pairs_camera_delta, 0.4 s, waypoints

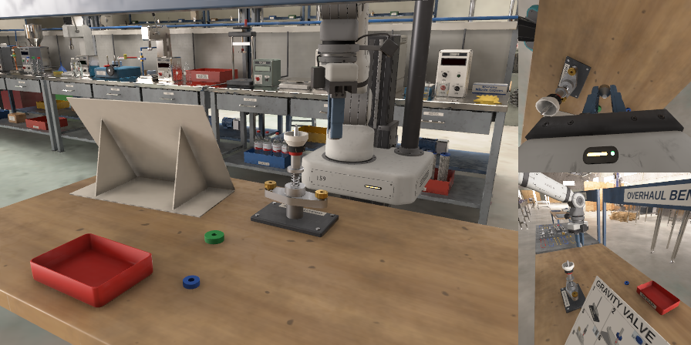R 139 -79 773, 1 95 31, 2 31 -95, 20. Base. Camera 420, -1 -95 -31

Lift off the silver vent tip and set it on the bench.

position x=+11 y=+49 z=-16 rotation rx=+0.4 ry=+14.8 rz=+4.9 grip=-6 | base forward=+0 left=+0 turn_left=+0.0
